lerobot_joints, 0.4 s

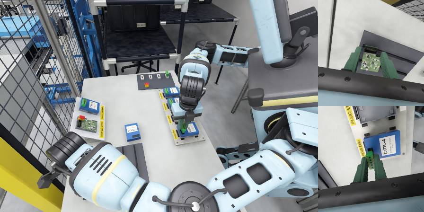R joints 122 -12 -86 85 -88 94 -27, 380 153 81, 0 0 -100, -83 -56 0, 14. L joints 118 52 -85 61 87 -93 50, 604 485 50, 0 0 -100, 67 -74 0, 44. Torso joints 377. Base. Camera 334 603 624, 24 -67 -70, -93 -36 3
{"right_j1.pos": 122.2, "right_j2.pos": -12.0, "right_j3.pos": -85.5, "right_j4.pos": 85.1, "right_j5.pos": -87.5, "right_j6.pos": 94.3, "right_j7.pos": -26.6, "right_grip.pos": 13, "left_j1.pos": 117.8, "left_j2.pos": 52.5, "left_j3.pos": -85.1, "left_j4.pos": 60.7, "left_j5.pos": 87.1, "left_j6.pos": -92.9, "left_j7.pos": 50.0, "left_grip.pos": 40, "t1.pos": 376.6, "forward.pos": 0.0, "left.pos": 0.0, "turn_left.pos": 0.0}

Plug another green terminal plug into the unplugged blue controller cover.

{"right_j1.pos": 121.4, "right_j2.pos": -11.7, "right_j3.pos": -86.0, "right_j4.pos": 85.0, "right_j5.pos": -87.6, "right_j6.pos": 94.0, "right_j7.pos": -26.9, "right_grip.pos": 7, "left_j1.pos": 117.8, "left_j2.pos": 52.5, "left_j3.pos": -85.1, "left_j4.pos": 60.7, "left_j5.pos": 87.1, "left_j6.pos": -92.9, "left_j7.pos": 50.0, "left_grip.pos": 40, "t1.pos": 376.6, "forward.pos": 0.1, "left.pos": 0.0, "turn_left.pos": 0.0}
